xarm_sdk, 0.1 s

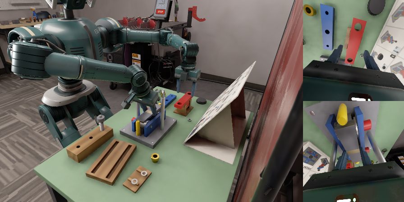R 455 2 93, 0 42 -91, -100 0 0, 38. L 521 227 108, 0 0 -100, 100 0 0, 64. Base. Camera 827 -572 522, -47 74 -49, 84 54 1
right.set_servo_cartesian([455.4, 2.1, 92.9, 179.9, 25.0, -90.3])
right.set_gripper_position(291)
left.set_servo_cartesian([520.6, 227.4, 107.9, 179.7, 0.0, 89.9])
left.set_gripper_position(497)
base.move(0.0, 0.0, 0.0)

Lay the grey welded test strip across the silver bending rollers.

right.set_servo_cartesian([455.6, 2.0, 90.4, 179.9, 25.1, -90.3])
right.set_gripper_position(2)
left.set_servo_cartesian([520.4, 227.2, 108.4, 179.7, 0.0, 89.9])
base.move(0.1, 0.0, 0.0)
